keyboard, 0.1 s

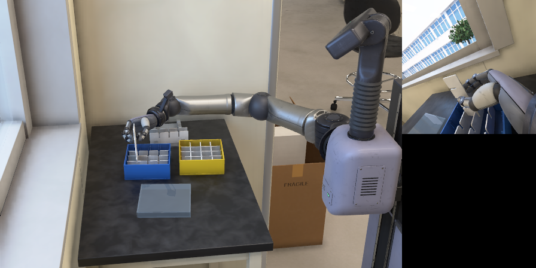R -194 743 1482, 2 22 -98, -100 -1 -2, 17, tips 13 25 104, 20 55 105, 5 54 105, -8 34 55. Base. Camera 845, 0 44 90, 100 0 0

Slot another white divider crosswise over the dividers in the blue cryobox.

> x7 index 0 -1 0 middle 0 -1 0
